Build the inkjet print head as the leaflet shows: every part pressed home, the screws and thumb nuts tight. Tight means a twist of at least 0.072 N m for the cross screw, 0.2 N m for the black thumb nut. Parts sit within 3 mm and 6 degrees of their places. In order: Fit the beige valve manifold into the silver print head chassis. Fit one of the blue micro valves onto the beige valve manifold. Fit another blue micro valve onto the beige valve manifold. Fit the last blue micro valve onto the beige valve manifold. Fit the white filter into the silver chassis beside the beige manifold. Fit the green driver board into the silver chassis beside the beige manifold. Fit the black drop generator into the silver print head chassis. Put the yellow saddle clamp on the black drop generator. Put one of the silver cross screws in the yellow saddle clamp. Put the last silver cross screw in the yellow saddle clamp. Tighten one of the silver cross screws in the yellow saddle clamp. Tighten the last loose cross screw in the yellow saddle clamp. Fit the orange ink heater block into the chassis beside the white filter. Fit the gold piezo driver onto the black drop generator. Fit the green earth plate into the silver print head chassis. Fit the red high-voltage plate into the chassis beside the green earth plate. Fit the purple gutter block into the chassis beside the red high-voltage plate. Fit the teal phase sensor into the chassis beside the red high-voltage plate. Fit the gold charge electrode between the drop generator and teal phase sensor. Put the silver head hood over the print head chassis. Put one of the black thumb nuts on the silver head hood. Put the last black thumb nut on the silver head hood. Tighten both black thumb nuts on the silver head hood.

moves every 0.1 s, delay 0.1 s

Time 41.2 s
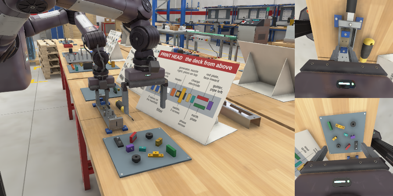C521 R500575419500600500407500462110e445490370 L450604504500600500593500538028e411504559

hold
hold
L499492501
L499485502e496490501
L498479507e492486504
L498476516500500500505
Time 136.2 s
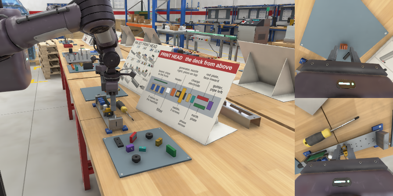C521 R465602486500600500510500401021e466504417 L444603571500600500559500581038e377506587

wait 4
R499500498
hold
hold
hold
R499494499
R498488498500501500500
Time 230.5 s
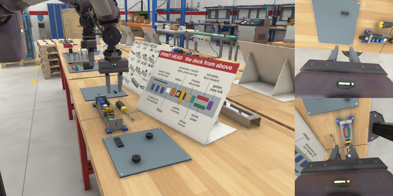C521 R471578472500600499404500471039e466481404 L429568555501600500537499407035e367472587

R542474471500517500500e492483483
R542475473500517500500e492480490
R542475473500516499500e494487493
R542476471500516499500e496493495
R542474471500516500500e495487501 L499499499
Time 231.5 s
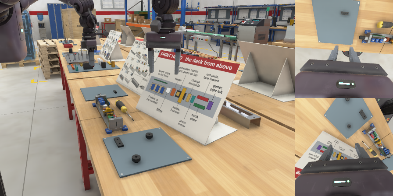C521 R518550441500600500405500532074e460468395 L429568555501600500537500407035e367472587

R529482480499511499500e506500530
R521486483499507499500e503498528
R513489488500504499500
R507493493
hold
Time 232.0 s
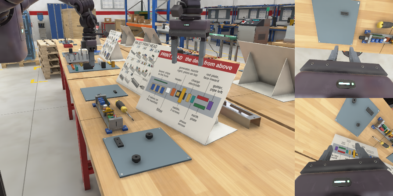C521 R533541431500600500412500548074e461467407 L429568555500600500537500407035e367472587

hold
hold
hold
hold
R496499500
hold
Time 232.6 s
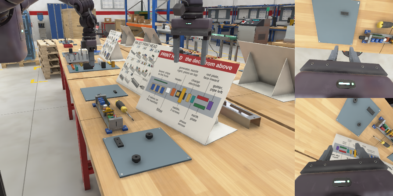C521 R534541430500600500412500548074e461467408 L429568555501600500537500407035e367472587

hold
hold
B500499502
B501496508
B502492518
B503488529
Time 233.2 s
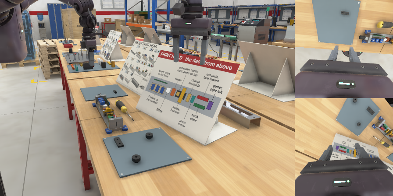C521 R534541432500600500412500547074e462467408 L429568555501600500538500408035e366472586

R498501499 B505484539
B506479548
B507476556
B508473563
B510471568
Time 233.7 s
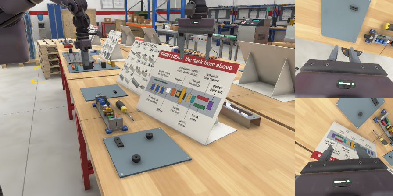C521 R543541453500600500405500533074e475467418 L419568558501600500552500415035e352472579

B510469573
B510468577
B511467579
B511467579
B511468578
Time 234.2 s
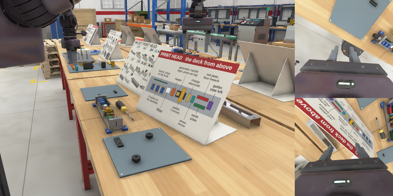C521 R550541492500600500400500505074e495467440 L402568558501600500574500433035e332472560

B510469576
B510469572
B509471567
B508474561
B507478554
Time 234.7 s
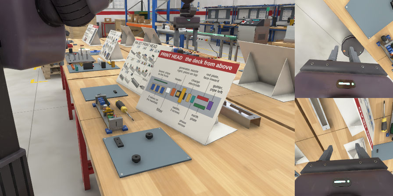C521 R545541532500600500403500477074e507467467 L385568554501600500590500456035e317472537

B506481546
B504484537
B503488527
B502493517
hold
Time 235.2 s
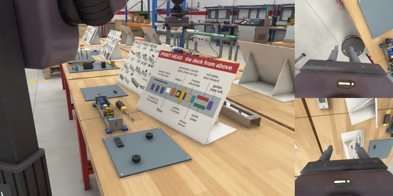C521 R538541554500600500408500461074e511467483 L376568550500600500596500472035e312472521

hold
R498499498
hold
hold
hold
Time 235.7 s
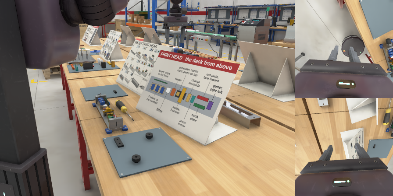C521 R537541556500600500408500460074e511467485 L375568550501600500596500473035e311472520

R501494496
R505489491
R514493480
R523503469
R530515461
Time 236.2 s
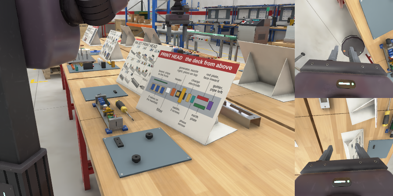C521 R540538552500600500408500460074e513465481 L375568550501600500596500473035e311472520

R533524457
R534529456
R533530457e521512470
R531531458
R530532459e517521475
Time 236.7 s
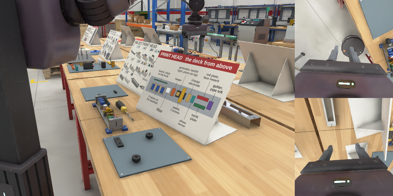C521 R558551530500600500408500460074e528470462 L375568550500600500596500473035e311472520

R530533461e516528477
R530533461e513528480
R530534460e510525480
R531533459e508525482
R531532458e506525486
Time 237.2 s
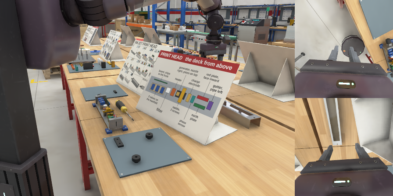C521 R575570509500600500408500460074e537483447 L375568550500600500596500473035e311472520

R531532459e504522491
R530530461e503521495
R528528462
R523522468500501499500
R517515478
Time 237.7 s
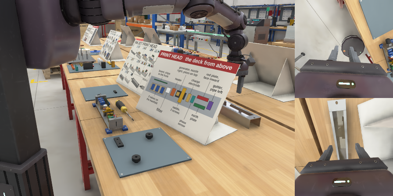C521 R593588487499600500408499460074e539495441 L375568550500600500596500473035e311472520

R510509485
R505505491
R502502495
R500501497
hold
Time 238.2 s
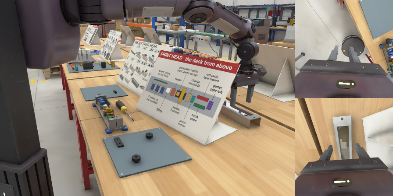C521 R599594480500600500408500461074e539498442 L375568550500600500596500473035e311472520

hold
R498499499
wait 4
R498498499
R498497500
hold
hold
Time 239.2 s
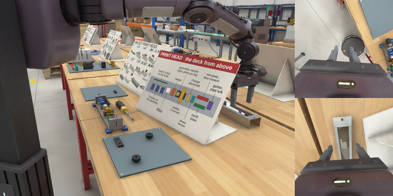C521 R599594479500600500408500461074e539498442 L375568550500600500596500473035e311472520

hold
R496500503
R494503507
R492506513
R490509517
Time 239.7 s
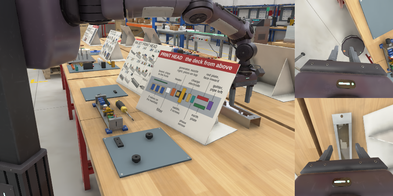C521 R598595482500600500408500461074e539498443 L375568550500600500596500473035e311472520

R489510520
R489511519
R490512516
R493513512
R495512508
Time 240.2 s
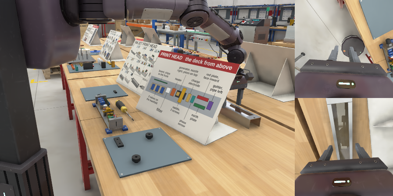C521 R593602492500600500408500461074e537501450 L375568550500600500596500473035e311472520

R496510504
R498507500
R498505499
R498503499
hold
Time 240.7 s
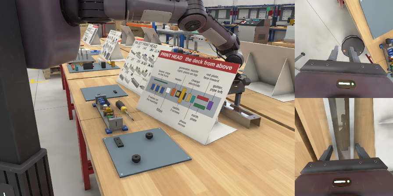C521 R593607494500600500408500461074e536505454 L375568550500600500596500473035e311472520

hold
R498498499500500500460
R498499499500500500460
R498499499500500500460
hold
R498498499500500500460
R498498499500500500490
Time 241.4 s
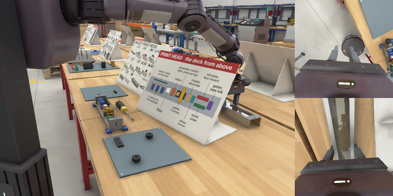C521 R593608494500600500408500461058e536505454 L375568550500600500596500473035e311472520

R498498499500500500490
R498498499500500500490
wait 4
R498496499 L498498499
R498490499e498495504 L498492499e502492502
R499482499e498486505 L499483499e503483502
R498475498e499480503 L499477499e503479501
R497472498e500480502 L498476498e502480501
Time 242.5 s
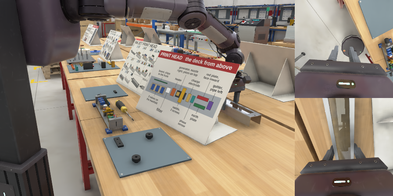C521 R593604494500600500408500461058e536502454 L375564550500600500596500473035e311468520

R498473498e499480503 L498477499e502479502
R498476499e499480505 L498477499e503478502
R498478500e498481505 L498479500e503479502
R498479500e498482505 L499481500e503480502
R498480499e498483505 L498482499e503481503
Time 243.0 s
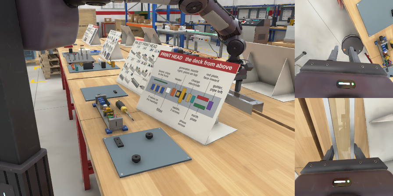C521 R593591494500600500408500461058e536490453 L375551550500600500596500473035e311457520

R498484498e498486507 L498486499e504481504
R498491498e498493508
hold
hold
hold
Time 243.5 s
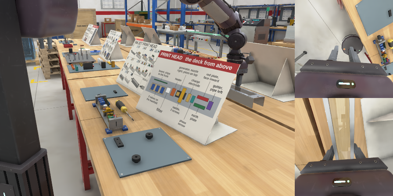C521 R593586494500600500408500461058e536483454 L375546550500600500596500473035e311450520

hold
R496491499
R495484501500499500500 L498499498
R493474504500497500500
R490466507500495500500
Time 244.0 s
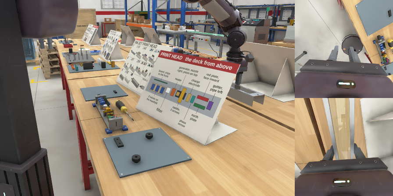C521 R592583495500600500408500460058e537481453 L375546550500600500596500473035e311450520

R486459514500494500500
R482455520500493500500
R480454524500492500500
R480455526500492500500
R478457526500494500500
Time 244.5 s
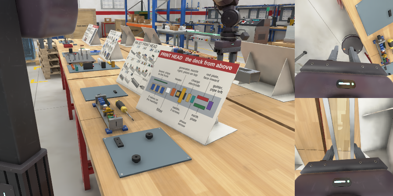C521 R586562504500600500414500449058e537472450 L375546550500600500596500473035e311450520

R474459525500495500500
R469460523500495501500e494480511
R464462520500496501500e493474509
R458467515500498500500e494474502
R452473510500498500500e495477497
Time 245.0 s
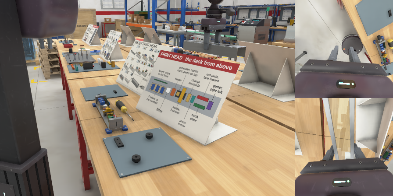C521 R571540518500600500419500441058e535461453 L375546550500600500596500473035e311450520

R448481504500498500500e497483493
R447489500500498500500e498489493
R446495497500497501500e499494494
R446498496500497501500e500498497
R446499497500496501500e499497501
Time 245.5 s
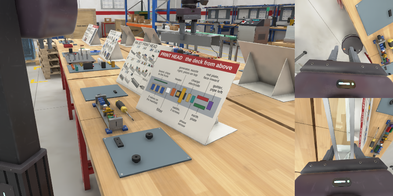C521 R544532520500600500422500438058e534453447 L375546549500600500596500473035e311450520

R446500497500494501500
R444500498500492500500
R443500499500491500500
R444501501500490501500
R445502502500488501500e490490524
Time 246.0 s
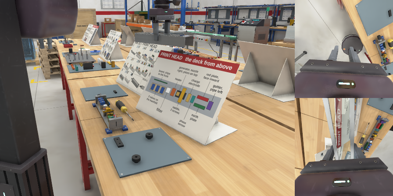C521 R515532519501600500430500429058e534452449 L375546550500600500596500473035e311450520

R446503503500487501500e487488528
R446502506500487501500e485489531
R445503507500487501500e482491535
R445503507500488501500e479492536
R445504508500488501500e475494538
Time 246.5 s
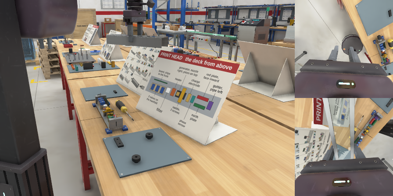C521 R485534522500600500448500415058e527446464 L375546550500600500596500473035e311450520

R446504508500488500500e472496539
R447504508501489500500e470497537
R450504507501491501500e469498533
R456504506500492501500e471500528
R464503505500494501500e473501523
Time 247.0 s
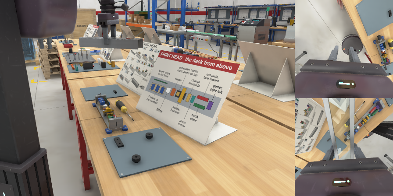C521 R456537527500600500467500406058e511444483 L375546550500600500596500473035e311450520

R474501504500496501500
R484500502501497500500
R493499500
hold
hold
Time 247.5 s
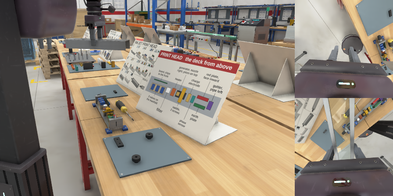C521 R443539530500600500474500403058e502444491 L374546550501600500596500473035e311450520

hold
hold
hold
R502499498
R503500498
hold
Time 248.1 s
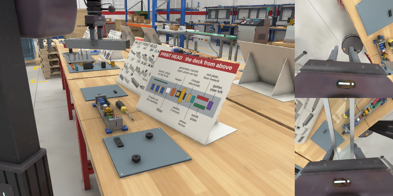C521 R444539530500600500474500403058e502444491 L374546550501600500596499473035e311450520

hold
hold
hold
B500502496
B499505488
B498510478
